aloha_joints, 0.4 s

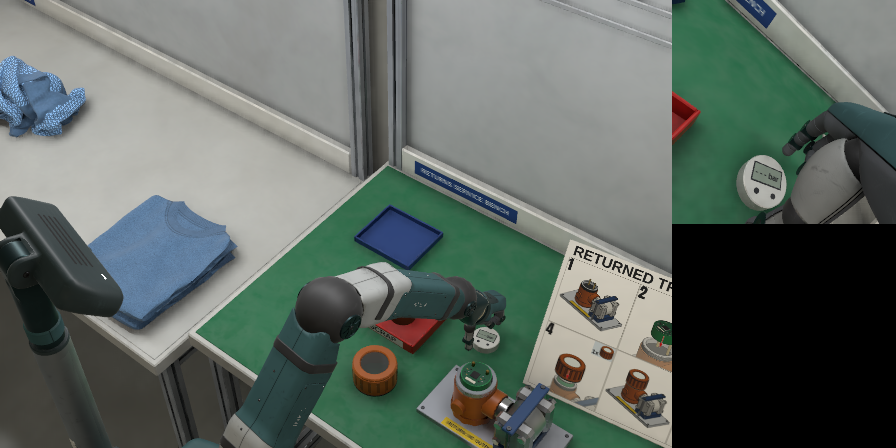R joints 5 32 100 11 0, 671 -42 42, 0 0 -100, 100 -9 0, 48, tips 15 3 124, 15 90 126, 6 43 74. Torso joints 611. Base. Camera -387 -685 1570, 51 49 -71, 66 -75 -5
[0.094, 0.562, 1.750, 0.189, 0.000, 0.50, 0.015, 0.003, 0.124, 0.015, 0.090, 0.126, 0.006, 0.043, 0.074, 0.611, 0.000, 0.000, 0.000]

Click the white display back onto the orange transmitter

[0.095, 0.622, 1.729, 0.148, 0.000, 0.50, 0.015, 0.004, 0.124, 0.015, 0.090, 0.126, 0.006, 0.043, 0.074, 0.611, 0.000, 0.000, 0.000]
